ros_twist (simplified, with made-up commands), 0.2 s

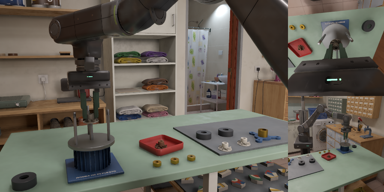R 503 511 164, 0 0 -100, -36 93 0, 20. Camera -165 350 318, 99 1 -16, 1 -100 -1

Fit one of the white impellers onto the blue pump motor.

twist: {linear: {x: 0.003, y: 0.004, z: -0.017}, angular: {x: 0.00, y: 0.00, z: 0.00}}
gripper: {position: 0.015}
